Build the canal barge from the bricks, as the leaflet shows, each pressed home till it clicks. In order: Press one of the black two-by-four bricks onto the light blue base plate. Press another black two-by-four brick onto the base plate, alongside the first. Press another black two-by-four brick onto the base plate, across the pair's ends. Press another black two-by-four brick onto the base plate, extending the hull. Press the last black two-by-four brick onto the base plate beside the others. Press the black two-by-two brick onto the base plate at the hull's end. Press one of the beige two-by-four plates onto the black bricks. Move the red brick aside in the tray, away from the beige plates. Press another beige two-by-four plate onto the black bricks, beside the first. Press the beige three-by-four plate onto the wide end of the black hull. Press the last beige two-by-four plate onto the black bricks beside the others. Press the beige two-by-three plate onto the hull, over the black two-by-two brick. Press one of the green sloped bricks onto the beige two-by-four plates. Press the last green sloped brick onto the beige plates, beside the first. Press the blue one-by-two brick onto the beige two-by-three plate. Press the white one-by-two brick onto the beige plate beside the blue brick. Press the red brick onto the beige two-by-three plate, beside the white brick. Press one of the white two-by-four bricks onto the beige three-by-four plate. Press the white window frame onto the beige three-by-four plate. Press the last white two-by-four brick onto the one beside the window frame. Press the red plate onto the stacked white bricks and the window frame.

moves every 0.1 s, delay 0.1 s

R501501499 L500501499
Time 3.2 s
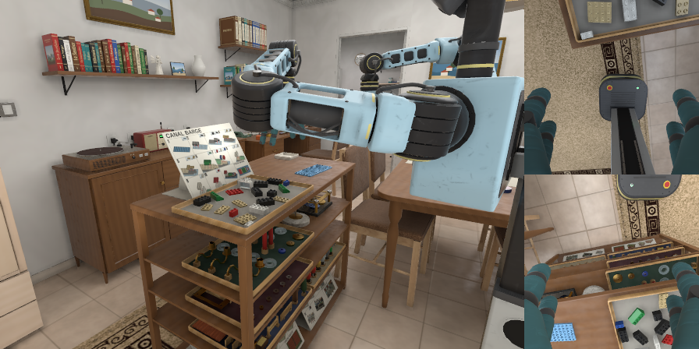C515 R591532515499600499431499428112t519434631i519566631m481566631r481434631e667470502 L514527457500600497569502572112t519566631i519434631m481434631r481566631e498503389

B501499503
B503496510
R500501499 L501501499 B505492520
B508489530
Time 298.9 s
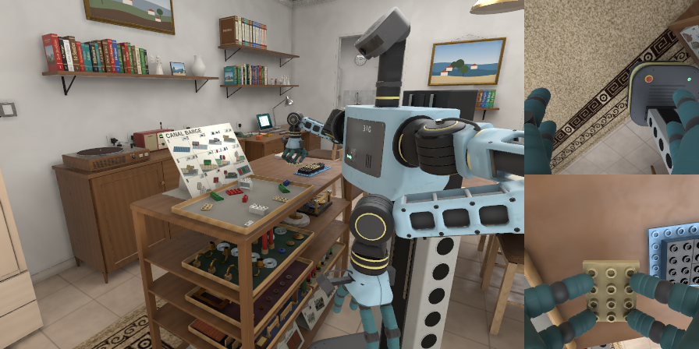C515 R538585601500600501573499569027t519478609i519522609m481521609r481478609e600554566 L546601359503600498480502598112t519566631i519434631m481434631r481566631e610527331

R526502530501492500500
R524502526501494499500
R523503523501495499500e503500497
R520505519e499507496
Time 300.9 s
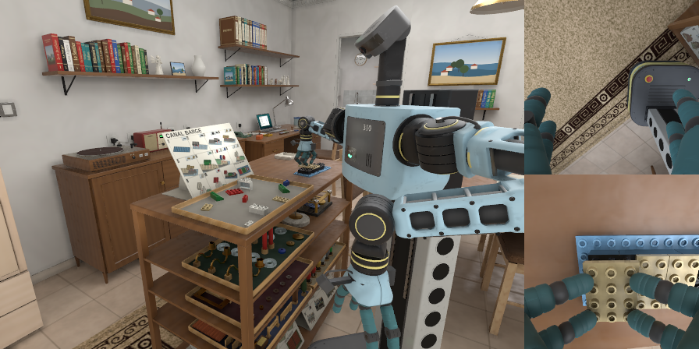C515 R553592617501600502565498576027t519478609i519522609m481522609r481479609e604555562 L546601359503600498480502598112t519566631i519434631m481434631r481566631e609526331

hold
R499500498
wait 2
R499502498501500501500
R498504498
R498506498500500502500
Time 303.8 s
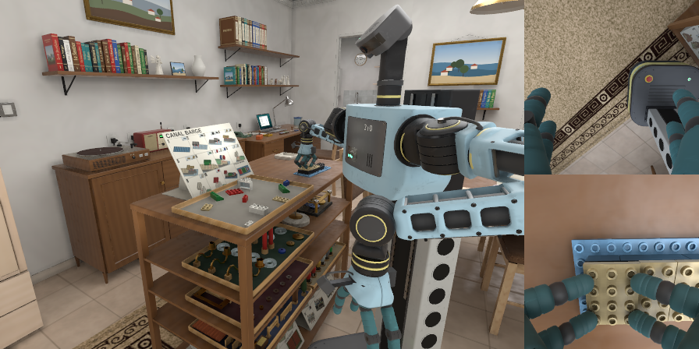C515 R552596617498600503565499576028t519479608i519523609m481522608r481480607e605557561 L546601358503600498480502598112t519566631i519434631m481434631r481566631e609526331

R500514499
R500513499
R500513499
R500514499
hold
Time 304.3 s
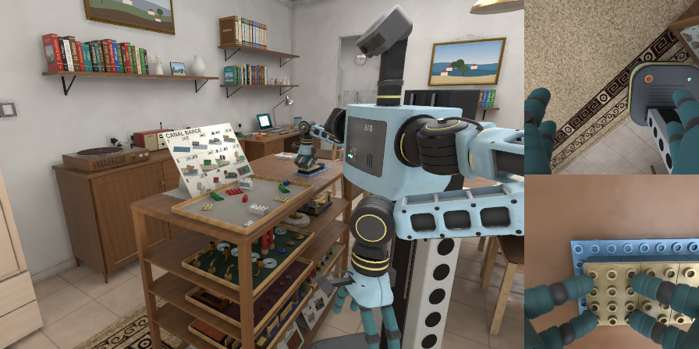C515 R552597617498600503565499576028t519479607i519523608m481523608r481480607e605557561 L546601358503600498480502598112t519566631i519434631m481434631r481566631e609526331

R500515499
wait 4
R500516499
hold
hold
R499505500499500500500
R499507500499500499500t500503500i500495499m500495499r500503500
R499505500t500501500i500498500m500498500r500501500
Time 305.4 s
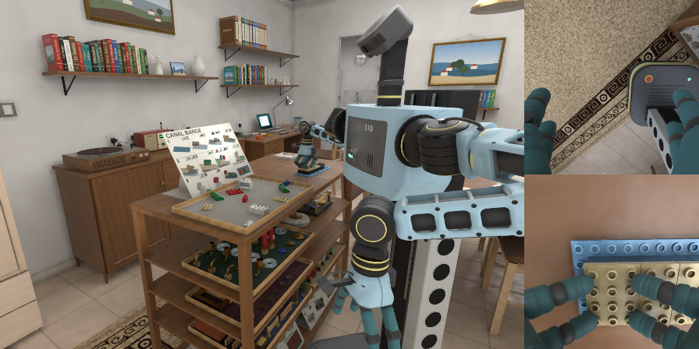C515 R552597617498600503565499576028t519479607i519523608m481523608r481480607e605557561 L546601358503600498480502598112t519566631i519434631m481434631r481566631e609527331

R499503499t500499500i500501500m500501500r500499500
R499501499t500498500i500502501m500502501r500498500
R499499499
R499498499
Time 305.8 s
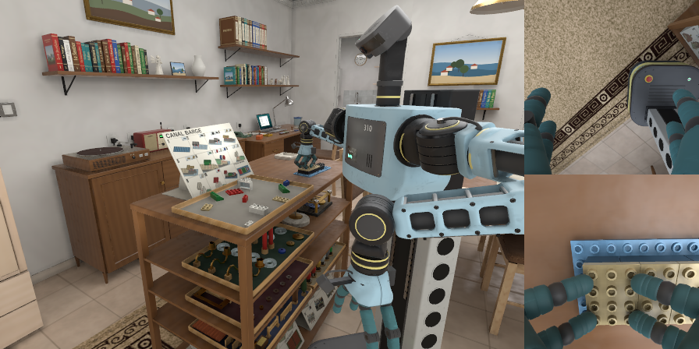C515 R552597617498600503565499576029t519478607i519523608m481523608r481479607e605557561 L546601359503600498480502598112t519566631i519434631m481434631r481566631e609527331

R499496498m500502501
R499492497
R499488497t500499501r500498501
R499483498498499499500
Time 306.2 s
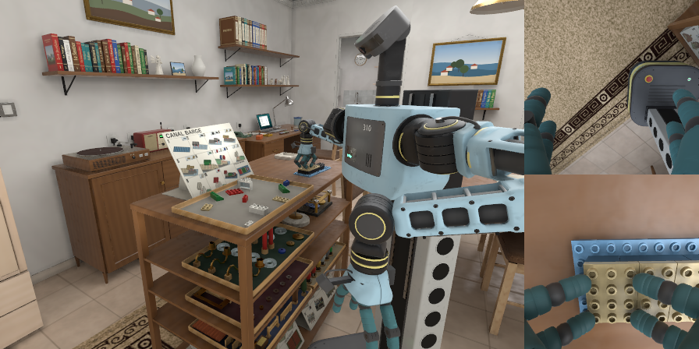C515 R552595617498600503565499576031t519477608i519524609m481524609r481478607e605556561 L546600359503600498480502598112t519566631i519434631m481434631r481566631e610526331

R499479499497499497500t500498502r500498502
R499477499
R499479498498500498500i500501501
R499485498r500499501
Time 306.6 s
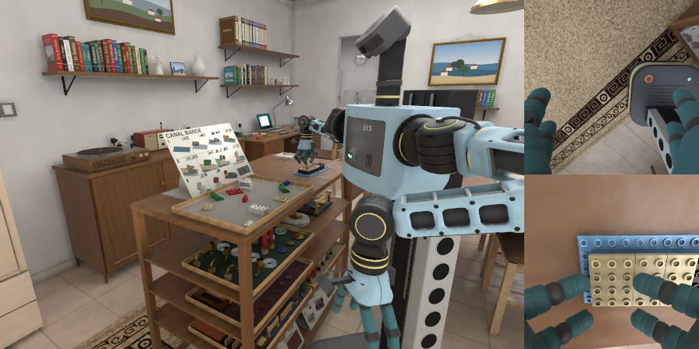C515 R552588617500600500565499576033t519475609i519524609m481525609r481476609e604553564 L546600359503600498480502598112t519566631i519434631m481434631r481566631e609526331

hold
hold
hold
hold
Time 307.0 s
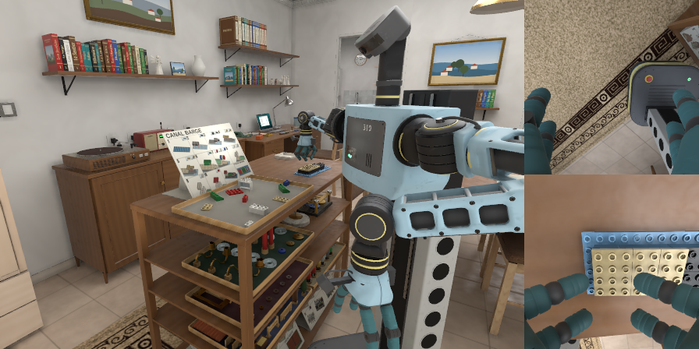C515 R553585617501600500565500576034t519475610i519525610m481525609r481475610e604552564 L546601359503600498480502598112t519566631i519434631m481434631r481566631e609526331

hold
B491500500
B478500500
B470500500
B473500500
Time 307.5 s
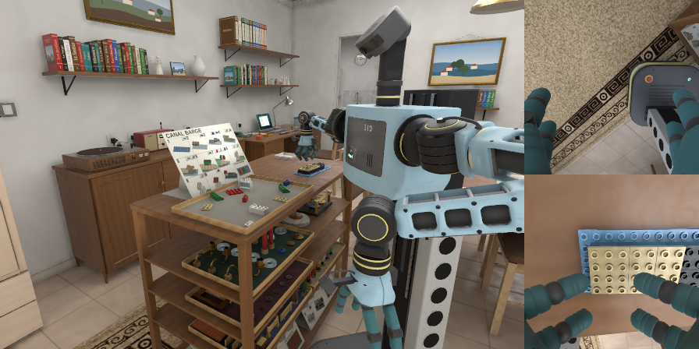C515 R555586617501600500565499576034t519475610i519525610m481525609r481475610e608552565 L548601359504600498480502598112t519566631i519434631m481434631r481566631e614526332

B485500500
hold
hold
hold
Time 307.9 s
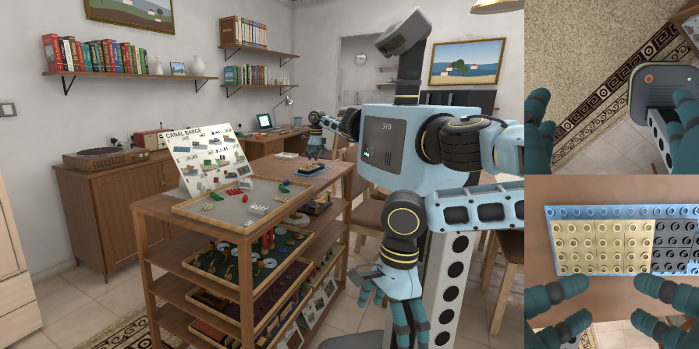C515 R565586619500600499565500576034t519475610i519525610m481525609r481475610e615552567 L558600362502600498480502598112t519566631i519434631m481434631r481566631e620527333

hold
R505500500
hold
hold
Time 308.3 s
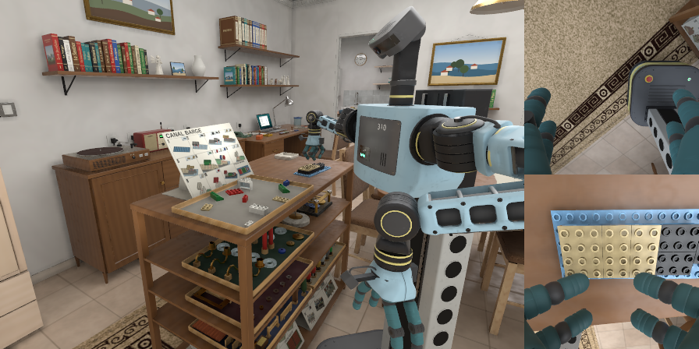C515 R564585619501600500565500576034t519475610i519525610m481525609r481475610e614552567 L557600361503600498480502598112t519566631i519434631m481434631r481566631e621526333

hold
R497499497 L499502498
R497498495
R493498490
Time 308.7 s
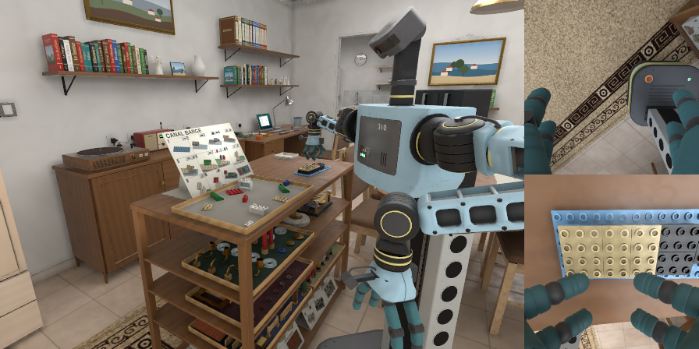C515 R563585619501600500565500576034t519475610i519525610m481525609r481475610e614552567 L556601361503600498480502598112t519566631i519434631m481434631r481566631e620526333

R488498484
R481499476
R476500469
R472501461500499500500
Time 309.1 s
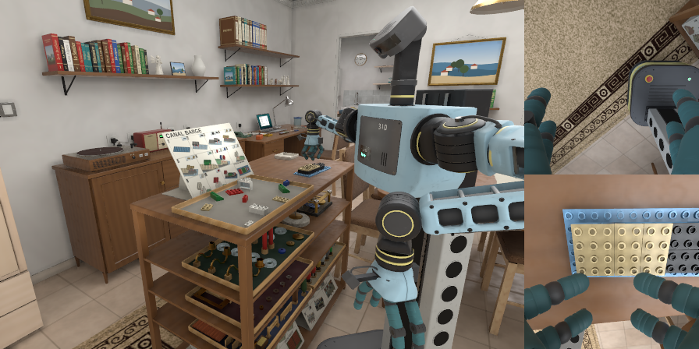C515 R560585615501600500565499576034t519475610i519525610m481525609r481475610e614552567 L557601361503600498480502598112t519566631i519434631m481434631r481566631e621526333

R469501454m500499500
R466500449t500502499i500497499m500496499r500503499
R465500446499499500500t500501500i500501500m500499500r500500499
R465501444499498500500t500502499i500497499m500497499r500503499
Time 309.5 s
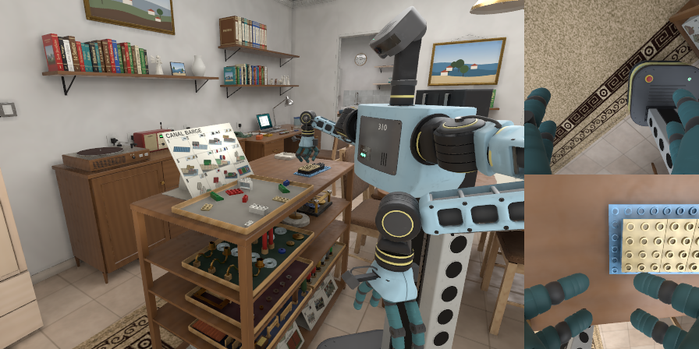C515 R550585600501600501564499577033t519476609i519524610m481523609r481476609e612555567 L557601361503600498480502598112t519566631i519434631m481434631r481566631e621526333

R466502443t500501500i500499499m500501500r500501500
R467502443499498500500
R467502442499498501500i500499499m500499500
R468502441500498501500i500499500m500500501
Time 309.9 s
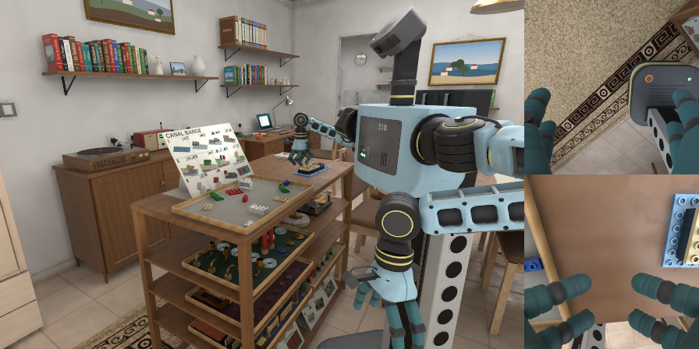C515 R541585585501600501563499578030t519477609i519523609m481523609r481477609e609556568 L557601361503600498480502598112t519566631i519434631m481434631r481566631e621526333

R469503440500498501500m500499500r500501500
R471503439499498500500t500503499i500497499m500497499r500504498
R472503439499498500500t500501500i500500501m500499500r500501500
R472504439499498500500t500502499i500497499m500497499r500503499
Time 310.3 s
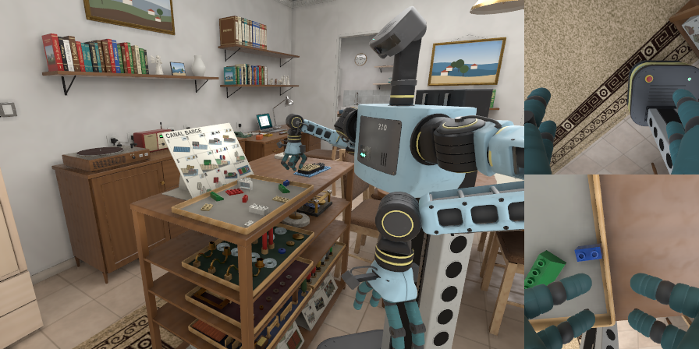C515 R532585567501600502561498579029t519477609i519522609m481522609r481478609e601557572 L557601361503600498480502598112t519566631i519434631m481434631r481566631e621526333

R473505439499498500500t500500501i500500501m500500501r500500501
R475506439499498500500
R476507438499498501500
R478508439499498501500
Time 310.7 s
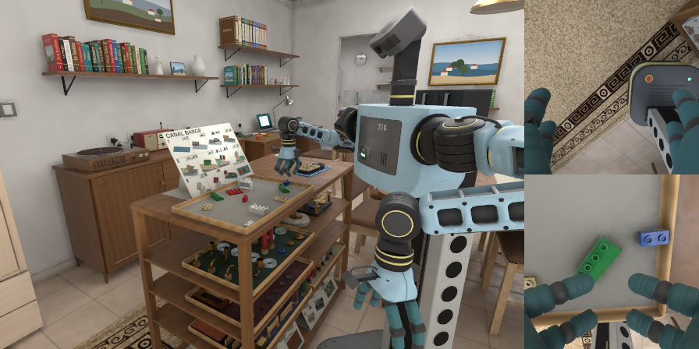C515 R524587549501600502560498580026t519479609i519521609m481520609r481479609e588553577 L557601361503600498480502598112t519566631i519434631m481434631r481566631e621526333

R480509441499498501500
R483510446
R486511452
R489512460498499500500
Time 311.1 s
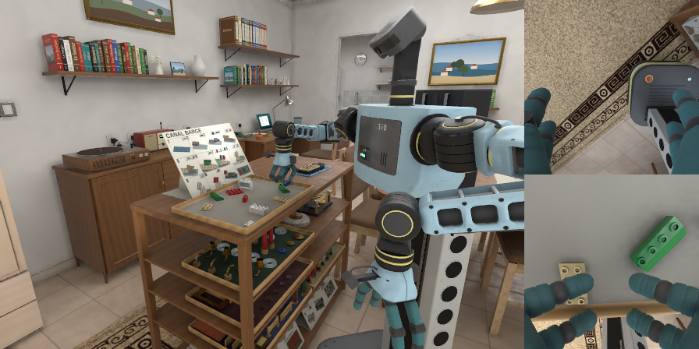C515 R518589531501600502558498581027t519478610i519521609m481521609r481479609e571543581 L557601361503600498480502598112t519566631i519434631m481434631r481566631e621526333

R492513468
R494512478
R496511485
R496508491
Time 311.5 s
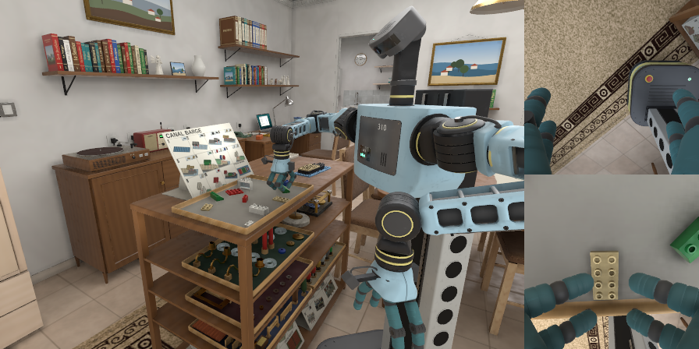C515 R516593521501600502557498582027t519478610i519521609m481521609r481479609e558532581 L557601361503600498480502598112t519566631i519434631m481434631r481566631e621526333

hold
R497503496
hold
hold
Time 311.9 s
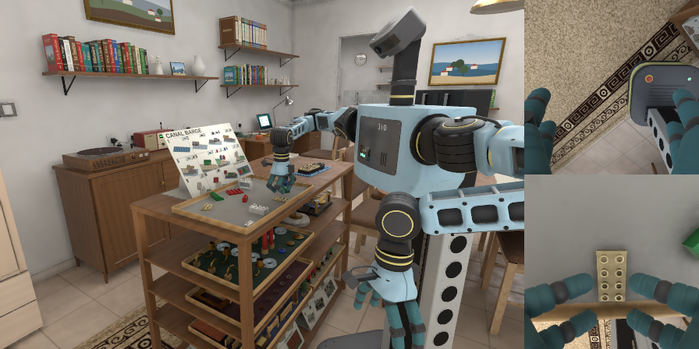C515 R516594520501600501557499582027t519478610i519521609m481521609r481479609e557530580 L557601361503600498480502598112t519566631i519434631m481434631r481566631e621526333

hold
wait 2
R497502496
hold
hold
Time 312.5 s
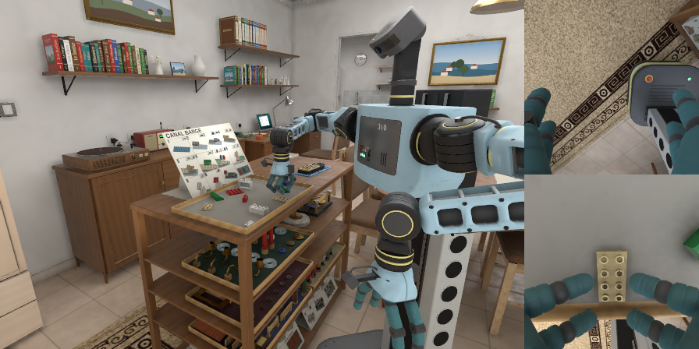C515 R516595520501600501557499582027t519478610i519521609m481521609r481479609e557530580 L557601361503600498480502598112t519566631i519434631m481434631r481566631e621526333

hold
R497504498
R496506498
R496510498
R496513498
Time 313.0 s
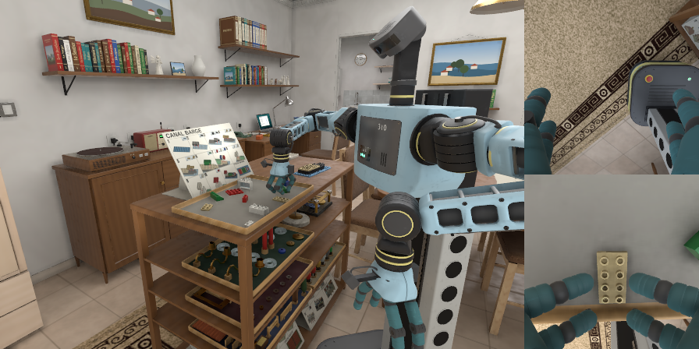C515 R516595520501600501557499582027t519478610i519521609m481521609r481479609e556530580 L557601361503600498480502598112t519566631i519434631m481434631r481566631e621526333

R497515497500499501500
R497515496
R497514496
R498511496
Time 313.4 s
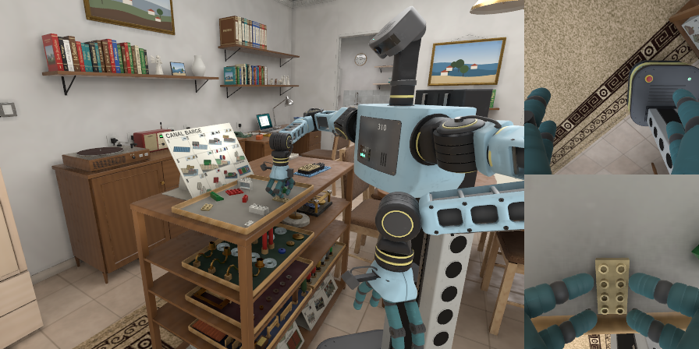C515 R515599520500600501557499582027t519478610i519521609m481521609r481479609e556529580 L557601361503600498480502598112t519566631i519434631m481434631r481566631e621526333

R498508496500500500500
hold
hold
hold
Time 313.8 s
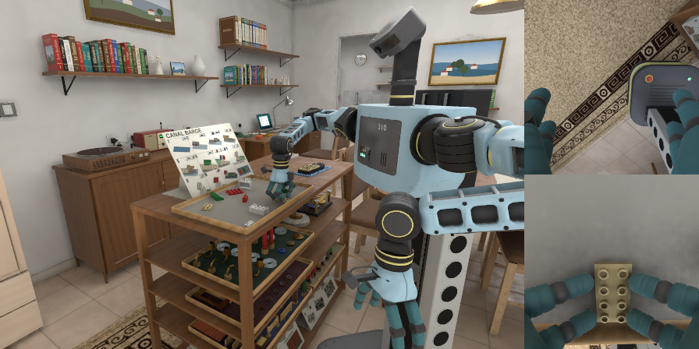C515 R515601520500600501557500582027t519478610i519521609m481521609r481479609e555529580 L557601361503600498480502598112t519566631i519434631m481434631r481566631e621526333

hold
R498502497
R498503497
hold
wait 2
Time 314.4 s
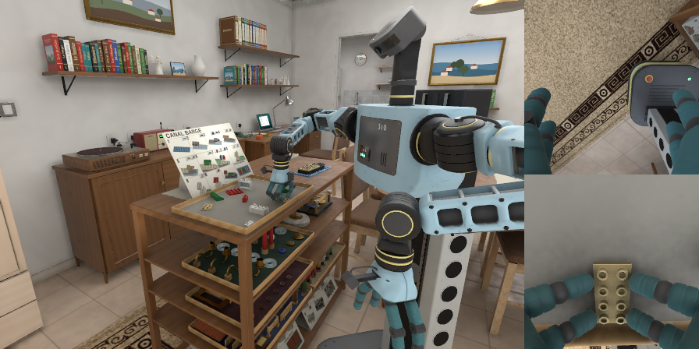C515 R515602520500600501557500582027t519478610i519521609m481521609r481479609e555529580 L557601361503600498480502598112t519566631i519434631m481434631r481566631e621526333

Rt500506500i500495500m500495500r500505500
hold
Ri500495500m500495500r500505500
hold
Rt500502498i500497498m500497498r500503498
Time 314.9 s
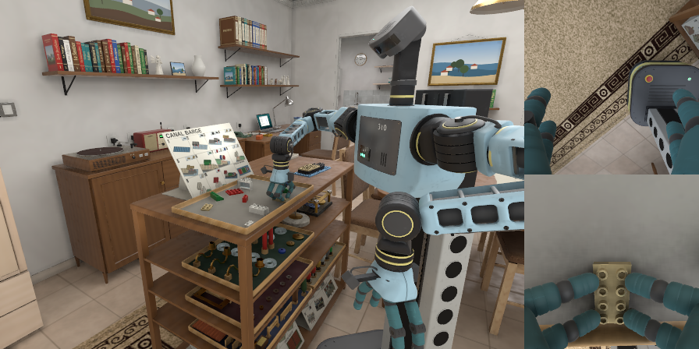C515 R515602520500600501557500582020t519483610i519518610m481518610r481482610e555529580 L557601361503600498480502598112t519566631i519434631m481434631r481566631e621526333

Rt500504497i500494496m500494496r500505496
Rr500506496
Rr500504498
Ri500498499m500498499
R498503496
hold
R498503497
Ri500497499m500497499
